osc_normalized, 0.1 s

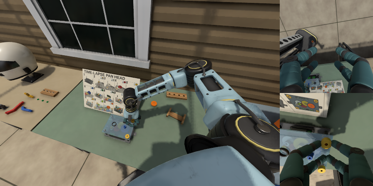R 384 -137 89, -10 6 -99, -60 -80 1, 18, tips 18 -17 130, 19 17 131, -19 6 127, -19 -6 126. L 236 472 371, 0 0 -100, 82 57 0, 40, tips 19 28 131, 19 -28 131, -19 -28 131, -19 27 131. Base. Head -30 48. Camera 120 -38 674, 58 -34 -74, -50 -87 0

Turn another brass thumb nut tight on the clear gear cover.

[0.024, 0.007, -0.001, 0.002, -0.007, -0.340, 0.95, 0.000, 0.000, 0.000, 0.000, 0.000, 0.000, 0.000, 0.000, 0.000, 0.000, 0.000, 0.000, 0.000, 0.000, 0.000, 0.000, 0.000, 0.000, 0.28, 0.000, 0.000, 0.000, 0.000, 0.000, 0.000, 0.000, 0.000, 0.000, 0.000, 0.000, 0.000, 0.000, 0.000, 0.000, 0.000, 0.000]
